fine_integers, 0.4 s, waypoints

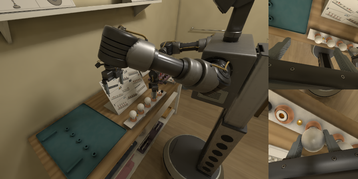R 426 40 80, 0 0 -100, -59 81 0, 51. L 521 360 323, 0 0 -100, 0 -100 0, 110. Base. Camera 65 755 722, 50 -63 -59, -81 -58 -7
42588,4017,7981,-9751,29831,-21,5065,52091,35991,32295,31412,-1,-4,11000,0,0,0

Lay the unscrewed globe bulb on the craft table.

42536,4041,7968,-16568,26665,2,4720,52094,35996,32291,31413,-1,-3,11000,-1,0,2
